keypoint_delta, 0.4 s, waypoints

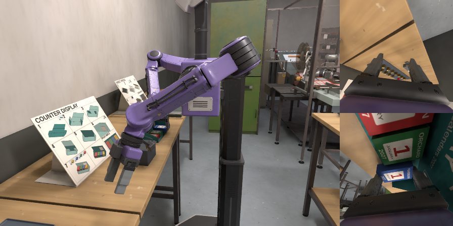R -67 457 1322, 11 89 44, -97 -1 26, 79. L -174 381 600, -38 89 -27, 58 0 -82, 70. Base. Camera 1374, -1 27 96, 100 3 0

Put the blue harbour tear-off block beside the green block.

R500513501493500501505500498 B500500500
